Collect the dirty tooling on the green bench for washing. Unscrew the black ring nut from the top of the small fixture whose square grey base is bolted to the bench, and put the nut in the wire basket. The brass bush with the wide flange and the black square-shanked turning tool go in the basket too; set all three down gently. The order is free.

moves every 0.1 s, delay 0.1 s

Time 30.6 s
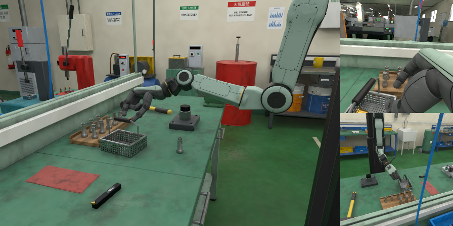C517 R461573479450577460418472550015t519532649i520581651m508552589r487548579e594549455

R502499501500501499500t500499500
R512497509502507496500t500496500i500504500
R522494517504514493500t500492500i499507500
R527491521505518491500t500490500i499510500
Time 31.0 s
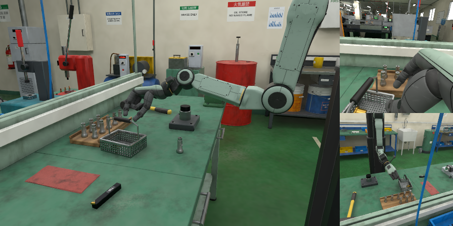C517 R463573481450579463419474553017t519531649i520581651m508552589r487548579e595549454

R529490522506520491500t500489500i499511500
R530490524506521490500t500489500i500510500
R532490526507522489500
R533488529507523489500
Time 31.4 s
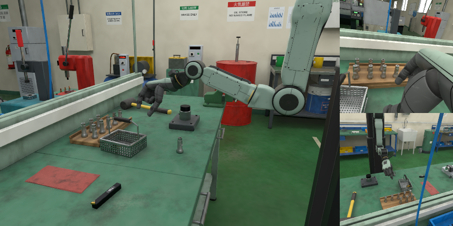C517 R476569491454587484435479573035t519519649i519594651m508552589r487548579e602550451

R534488530506524488500
R535489530503525487500
R535489531499525487500
R534489533495525488500
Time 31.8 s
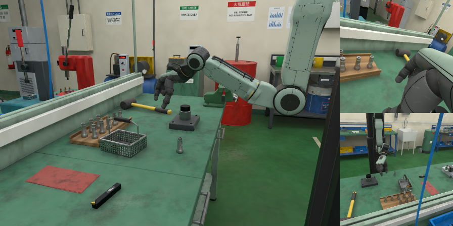C517 R492564505468595505462482591041t519514649i519597651m508552589r487548579e601550451

R534489533494525488500
R534489533494524488500
R534489532494524488500
R530490528494521489500
